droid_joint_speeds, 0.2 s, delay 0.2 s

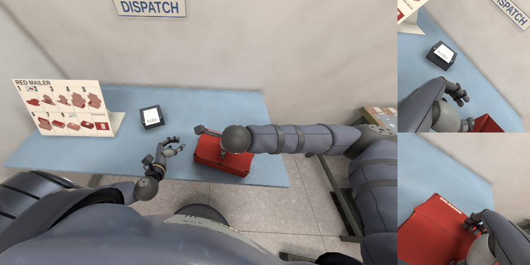R joints 76 23 -94 127 43 -101 107, 402 -23 956, -8 0 -100, 99 -9 -8, 70, tips 15 6 125, 21 90 126, 4 92 125, -12 88 122, -28 90 109. L joints -15 51 -48 138 -52 -64 173, 386 171 935, 76 -59 -26, -56 -81 17, 28, tips 15 -25 125, 24 -69 126, 6 -68 125, -10 -41 66, -21 -39 59. Torso joints 737. Base. Camera 120 18 1438, 56 14 -82, 24 -97 0

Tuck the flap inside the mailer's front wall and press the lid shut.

[-0.01, -0.03, -0.08, 0.02, -0.14, -0.06, 0.05, 0.27, 0.002, -0.020, 0.000, 0.000, 0.010, -0.002, 0.000, 0.000, 0.000, 0.000, 0.016, 0.000, 0.002, 0.006, -0.003, 0.00, 0.00, 0.00, 0.00, 0.00, 0.00, 0.00, 0.70, 0.000, 0.000, 0.000, 0.000, 0.000, 0.000, 0.000, 0.000, 0.000, 0.000, 0.000, 0.000, 0.000, 0.000, 0.000, 0.000, 0.000, 0.000, 0.00]
